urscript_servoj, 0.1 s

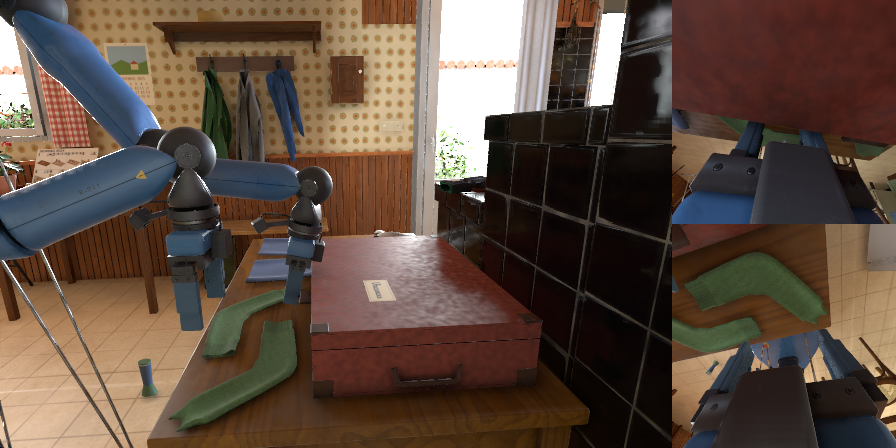R joints -22 9 101 0 -110 22, 456 -63 137, 0 0 -100, 0 -100 0, 94. L joints -9 33 52 3 -98 13, 562 129 69, -23 -1 -97, 6 -100 -1, 50. Torso joints 713. Base. Camera 661 -579 388, -1 97 -24, 100 0 -2
servoj([-0.3846, 0.1629, 1.7644, 0.0000, -1.9276, 0.3846]) # right
rq_move(0) # right
servoj([-0.1589, 0.5705, 0.9126, 0.0437, -1.7108, 0.2242]) # left
rq_move(120) # left
set_torso([0.713])
set_base([0.000, 0.000, 0.0000])

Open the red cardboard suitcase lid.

servoj([-0.3863, 0.1604, 1.7700, -0.0007, -1.9295, 0.3860]) # right
servoj([-0.1647, 0.4622, 1.1263, 0.0398, -1.7625, 0.2324]) # left
